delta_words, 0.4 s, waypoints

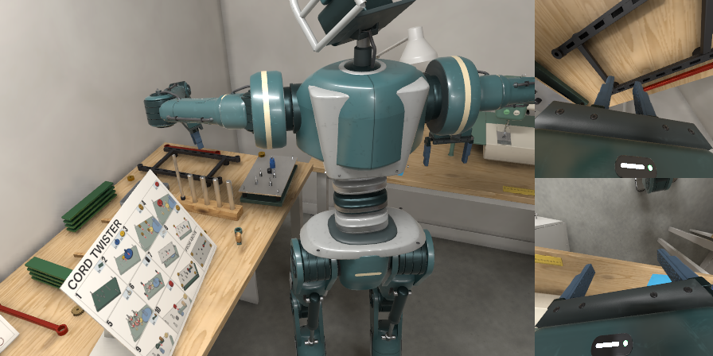R 507 758 1192, 0 100 0, -100 0 -3, 110. L -306 753 1401, 13 99 7, -47 0 88, 34. Base. Camera 869, -4 55 83, 100 7 0

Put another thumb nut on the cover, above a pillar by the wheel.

R right 0 L left 59 up 2 tipaway 2 ccw 24 tipright 2 B500500500
